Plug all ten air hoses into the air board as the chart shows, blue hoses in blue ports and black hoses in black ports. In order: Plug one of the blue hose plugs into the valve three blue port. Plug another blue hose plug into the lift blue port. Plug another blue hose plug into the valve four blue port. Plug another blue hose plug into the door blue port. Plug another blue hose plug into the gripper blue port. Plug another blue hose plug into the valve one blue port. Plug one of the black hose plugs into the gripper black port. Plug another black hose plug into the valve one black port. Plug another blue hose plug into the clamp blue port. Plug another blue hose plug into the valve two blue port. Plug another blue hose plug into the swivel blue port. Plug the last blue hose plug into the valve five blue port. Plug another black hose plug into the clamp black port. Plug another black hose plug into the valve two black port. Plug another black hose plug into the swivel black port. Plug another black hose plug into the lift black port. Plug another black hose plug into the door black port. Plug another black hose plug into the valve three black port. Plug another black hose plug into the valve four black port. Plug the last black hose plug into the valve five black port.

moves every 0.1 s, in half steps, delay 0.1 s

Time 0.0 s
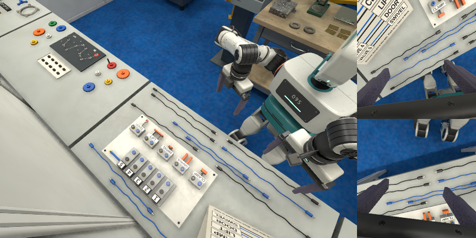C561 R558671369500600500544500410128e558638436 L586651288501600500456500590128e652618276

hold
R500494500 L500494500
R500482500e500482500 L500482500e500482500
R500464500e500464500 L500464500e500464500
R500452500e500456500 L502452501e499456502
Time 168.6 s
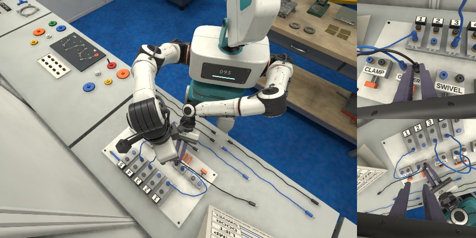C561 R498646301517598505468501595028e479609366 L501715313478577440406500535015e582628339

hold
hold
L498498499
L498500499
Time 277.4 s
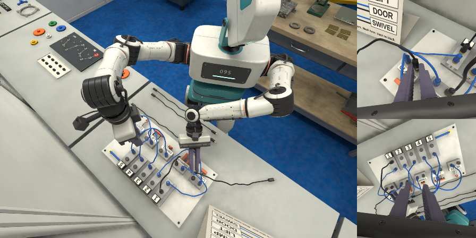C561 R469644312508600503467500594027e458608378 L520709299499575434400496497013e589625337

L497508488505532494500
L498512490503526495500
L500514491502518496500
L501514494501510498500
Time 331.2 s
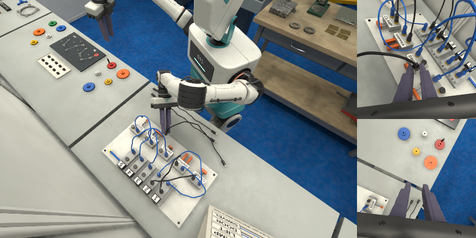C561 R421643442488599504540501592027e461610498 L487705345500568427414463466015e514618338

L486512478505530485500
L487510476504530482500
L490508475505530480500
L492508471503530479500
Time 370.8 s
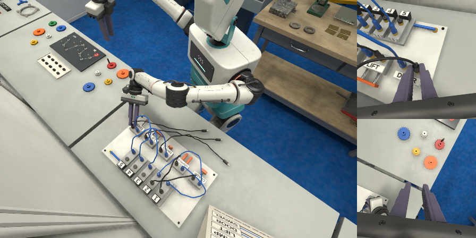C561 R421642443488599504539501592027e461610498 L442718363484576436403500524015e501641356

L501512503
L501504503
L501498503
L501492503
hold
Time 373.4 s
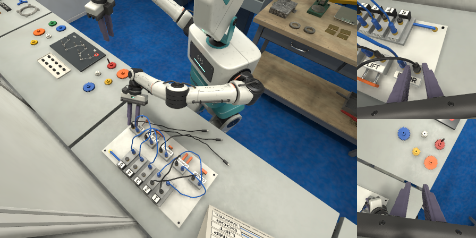C561 R421643442488599504540501592027e461610498 L442717364485577438403500524028e502640355

L508466524
L514458527503500499500
L518452527505500498500
L532448522511498496500
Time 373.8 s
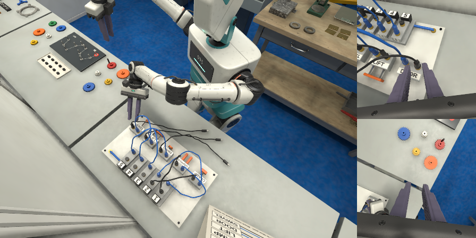C561 R421643442488599504540501592027e461610498 L443710369484578439403500525028e502635356

L543448516515496496500
L556450505518494495500
L566454492521492494500e536446440
L573460478523492493500
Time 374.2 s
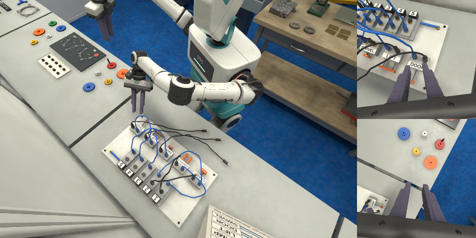C561 R421643442488599504539501592027e461610498 L453698372488584447403500523028e506627349

L577466469523492493500
L581472461521492494500
L581474457521492494500e566484414
L580476454521492494500
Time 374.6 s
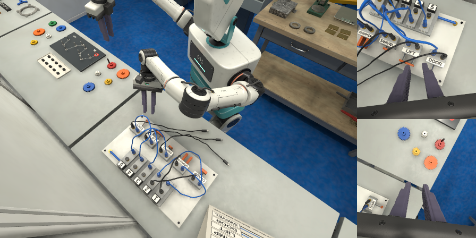C561 R421643442488599504540501592027e461610498 L469690366493592461402499518028e517619331

L579480452519492494500
L578484449518492495500
L578488444518492495500
L576492444518492495500
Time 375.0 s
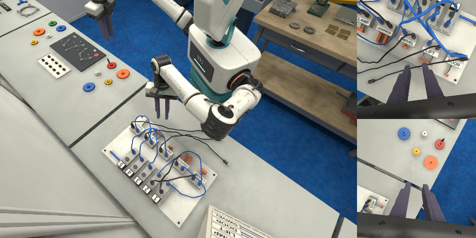C561 R421643442488599504539501592027e461610498 L489685354497597477401499512028e540620308

L572494444517492497500
L570496443515492496500e600526450
L568496442515492496500
L567498444515494496500
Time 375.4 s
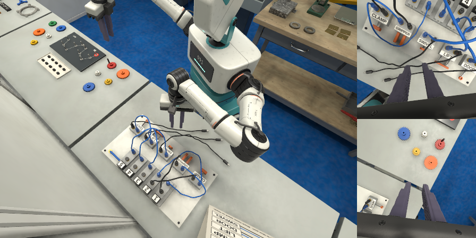C561 R421643442488599504539501592027e461610498 L503684343499599488400499507028e557625299

L566500443515494496500
L565502440514494498500
L565502438514494498500
L562502441512494499500
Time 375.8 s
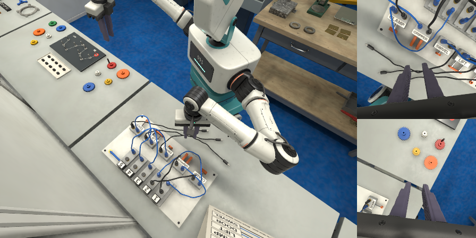C561 R421643442488599504539501592027e461610498 L517683331500600500400500502028e580635293

L552504447510494498500
L538504463507496499500
L522502477504498497500
L510500489501498498500
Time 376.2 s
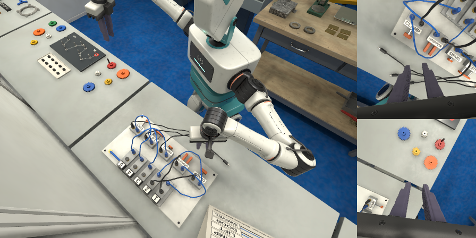C561 R421643442488599504539501592027e461610498 L530684319499600509400500498028e598644294

hold
hold
hold
L500500500
B500500502
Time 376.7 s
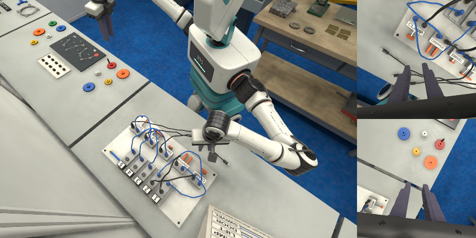C561 R421643442488599504540501592027e461610498 L530684318500600509400500497028e598644294

B500500509
B500500520
R501500498 B500500531
L503500499 B500500540
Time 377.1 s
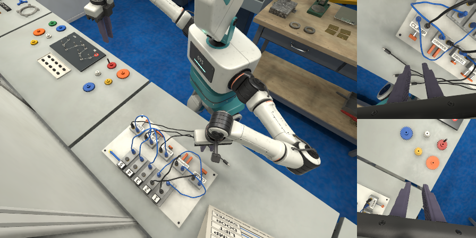C561 R420643436488599504536501593027e457610492 L535684317500600509400500493028e606644297

R501500498 B500500548
R501500498 B500500556
B500500563
R499500497 B500500569
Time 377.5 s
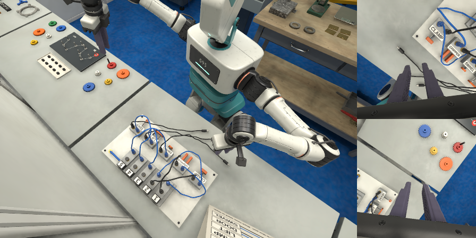C561 R420643417488599502523500597027e451610479 L550684315498600509402500480028e621644303

B500500573
B500500576
L502500501 B500500577
B500500578
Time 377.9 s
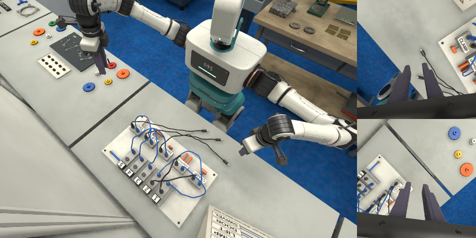C561 R426643386488599500501500600027e442610453 L576684315496600509409500459028e648644319

B500500576
B500500574
B500500570
B500500564
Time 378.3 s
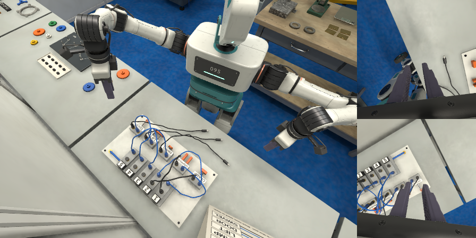C561 R440643355488599497477500597027e440610424 L602684322494600507421500438028e671644343

B500500558
L498500499 B500500550
R499500502 B500500542
B500500533
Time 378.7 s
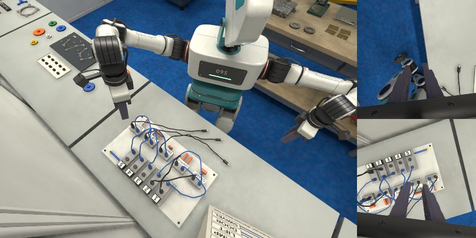C561 R455643334489599495460500592027e443610402 L621684331493600506434500425028e685644364

B500500523
B500500512
R497500501 L498500499
hold
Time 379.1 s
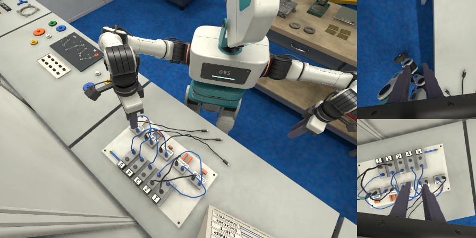C561 R463643327489599494453500588027e445610393 L628684335492600506440500420028e689644373

hold
hold
hold
R505502503501496498500
R513502504501490498500e501494507
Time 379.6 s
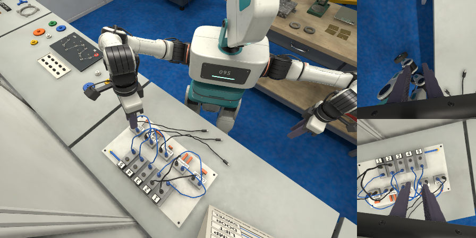C561 R462643327489599494453501588027e445610393 L628684335493600506440500420028e689644373

R526506506500480496500e500490513
R538508509501472494500e499490515
R545510513502468492500e498488517
R551514514501466489500e500486518
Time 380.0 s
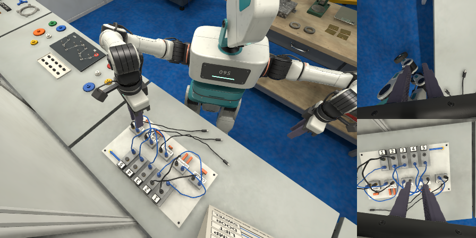C561 R469644329494600493439502579027e444608397 L628684335493600506440500420028e689644373

R554516513501466489500
R552516512498466490500
R552518512498466490500
R554520513498464490500
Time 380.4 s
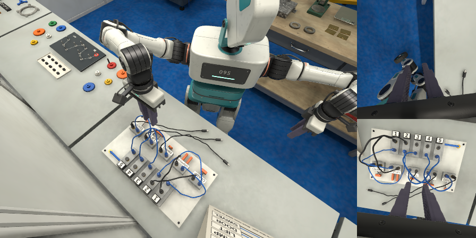C561 R479647331502600492422507563027e444608398 L628684335493600506440500420028e689644373

R556522514496464489500
R557524515496464489500
R557526516496464489500e493510501
R557528516494466490500
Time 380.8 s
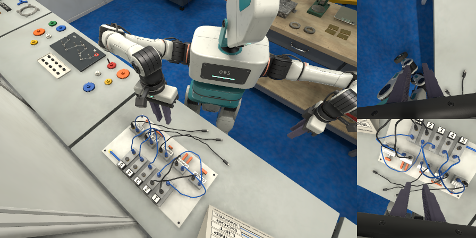C561 R492652335511599492409514539027e442611397 L628684335493600506440500420028e689644373

R556530514494466490500
R556532512494466490500
R558532513492466489500
R559532515492464489500
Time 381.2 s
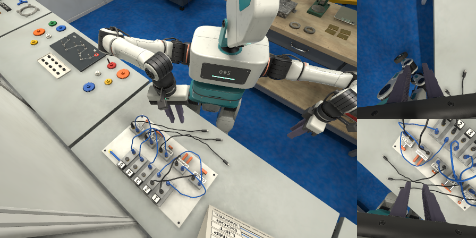C561 R504659338520597491403521512027e440614396 L628684335493600506440500420028e689644373

R557534515489466490500
R558538513489466490500
R556538512489466490500
R552538512489468490500
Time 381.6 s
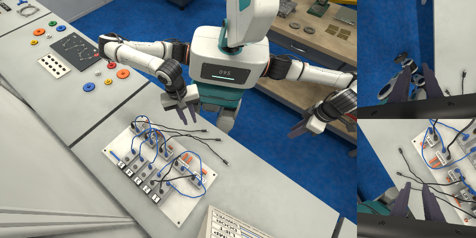C561 R517667341530595491405528484027e440618393 L628684335493600506440500420028e689644373

R552538512486468491500
R552540512486468491500e500516487
R550542511486468491500
R545544508485468490500
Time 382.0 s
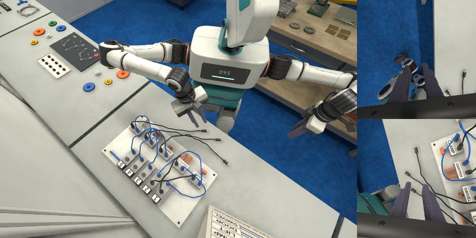C561 R530677344539592490416531456027e440623388 L628684335493600506440500420028e689644373

R544546506485468490500
R544550506483468489500
R546552507483468489500
R545552508482468491500
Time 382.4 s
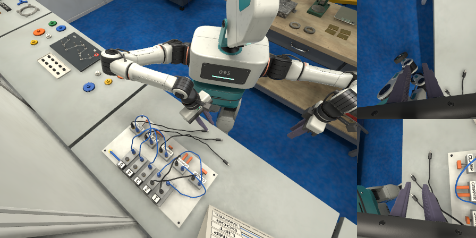C561 R540688345548587490432529432027e440631383 L628684335493600506440500420028e689644373

R542552509482470491500
R537554507480472490500
R532554507479472492500e502534487
R529554505478470491500
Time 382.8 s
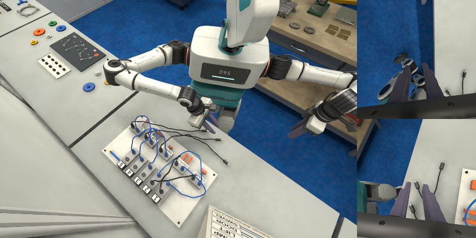C561 R549698347555583490449523417027e441637380 L628684335493600506440500420028e689644373

R527554504478472491500
R523554502480474490500
R519556502479474492500
R515556501481478493500e502538496
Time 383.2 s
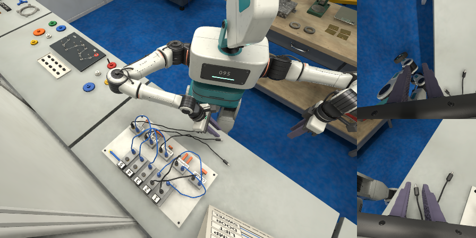C561 R555710348562577490471511405027e442647377 L628684335493600506440500420028e689645373

R511548501485484495500 Le501496503
R506540501490488497500e501528498
R502530501495494497500
R498522499
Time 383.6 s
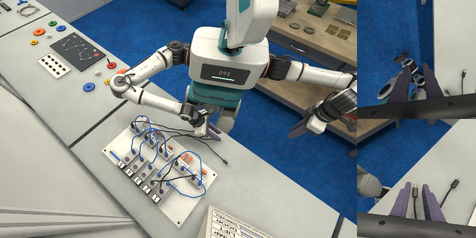C561 R557721348567574490484501401027e442654376 L628684335493600506440500420028e689644373

hold
R500502500
hold
hold
R501502498
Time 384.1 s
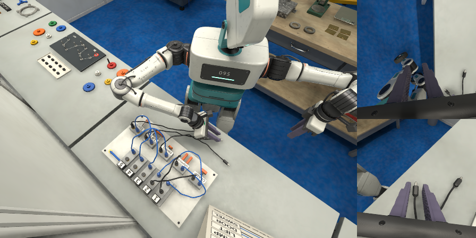C561 R557724348567573490485500401027e442656377 L628684335493600506440500420028e689645373

R504506497500498500500
R505514498500496500500
R505520498500496500500
R504522495500496500500
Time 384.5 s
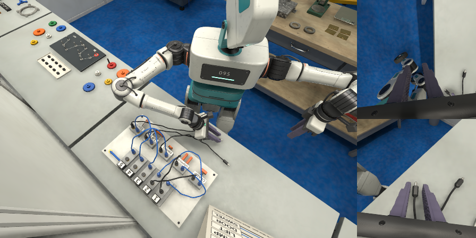C561 R558726348568573491487500401027e443657376 L628684335493600506440500420028e689645373

R504520497500496500500
R503516499
R502510501
R502506501
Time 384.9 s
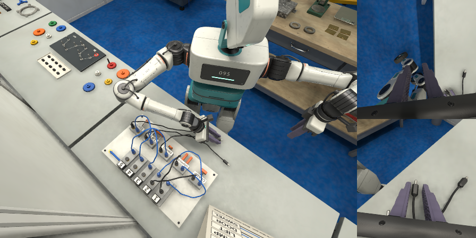C561 R559730347568573493489500401027e444660375 L628684335493600506440500420028e689645373

R504504502
R502502501
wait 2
R500502500500500500473
hold
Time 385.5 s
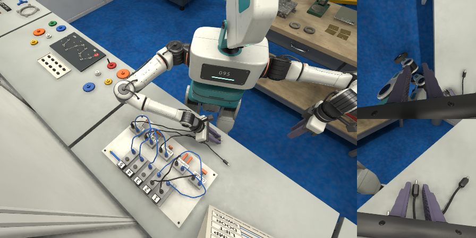C561 R559730347568573492489500401027e445660374 L628684335493600506440500420028e689645373

hold
hold
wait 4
R501494498
R502482496501502503500
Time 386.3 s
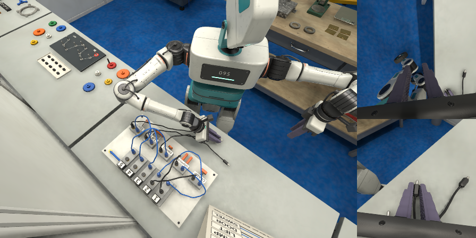C561 R559730347568573492489500401014e444660375 L628684335493600506440500420028e689645373

R508464493505506504500
R514450489509512504500
R517436484514518507500e525448476
R519426478518524509500 Le500500500
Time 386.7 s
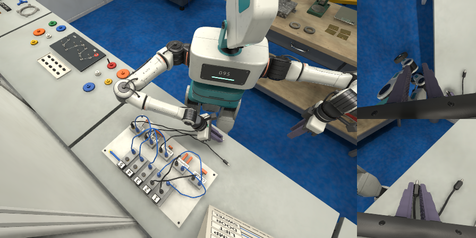C561 R561723346566575492484503401014e446656372 L628684335493600506440500420028e689645373

R517424479519528507500e527440480
R509426486520530505500
R501424489521530503500
R499430493521528502500
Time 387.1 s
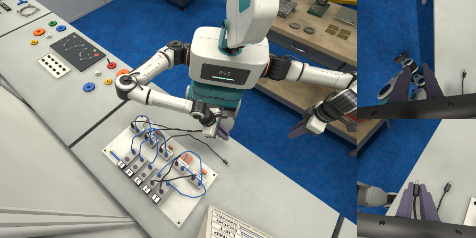C561 R564707342559580490463516408014e452643368 L628684335493600506440500420028e689644373

R497432492521528499500
R493438492519530498500
R487440496520530496500
R483442498521530494500
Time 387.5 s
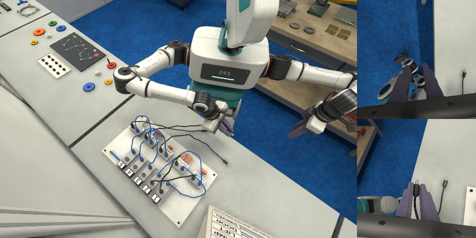C561 R563692340557581490444529423014e453634370 L628684335493600506440500420028e689644373

R479446498519530494500
R475450501519530494500
R471450504519530494500e476478535
R467452504518530491500
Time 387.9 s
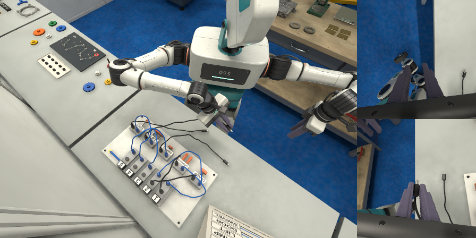C561 R558679340558580488430543443014e449629375 L628684335493600506440500420028e689644373

R463454507518528491500
R463456509518528491500
R460458509517530488500
R455458509517530488500
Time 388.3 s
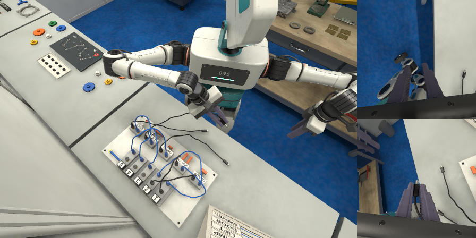C561 R550669342561578485423554467014e442627384 L628684335493600506440500420028e689645373

R450460507517530488500
R447462508518530486500
R446466510516530485500
R446468511514528485500
